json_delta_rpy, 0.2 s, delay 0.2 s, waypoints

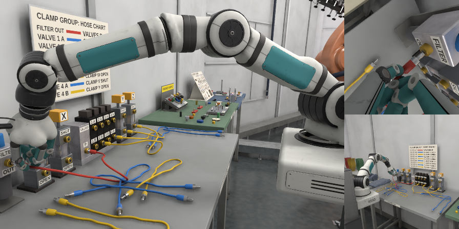R 731 404 132, 40 -10 -91, 10 -98 15, 16, tips 0 -9 148, -20 7 93, 16 22 147, -7 11 148, 12 4 124. Base. Camera 159 806 393, 40 -89 -22, -91 -42 1

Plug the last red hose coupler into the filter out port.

{"arm": {"position": {"x": 1.7, "y": 1.5, "z": 2.0}, "rotation": {"roll": 0.2, "pitch": -0.4, "yaw": 0.2}, "grip": 0.00, "thumb": {"thumb_x": 0.0, "thumb_y": 2.3, "thumb_z": -2.1}, "index": {"index_x": -0.1, "index_y": 0.0, "index_z": 0.8}, "middle": {"middle_x": 0.2, "middle_y": -0.4, "middle_z": -0.3}, "ring": {"ring_x": 3.6, "ring_y": -5.6, "ring_z": -3.6}, "little": {"little_x": 0.3, "little_y": -0.2, "little_z": -0.4}}, "base": {"forward": -0.2, "left": 0.2, "turn_left": 0.0}}
